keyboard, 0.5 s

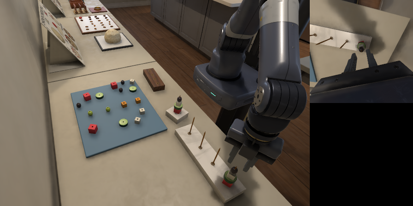R 248 449 277, 0 100 0, 81 0 -59, 31. Base. Camera 590, 3 66 75, 100 -5 0

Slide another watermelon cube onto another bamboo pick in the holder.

> a13 r1 w5 q1 z4
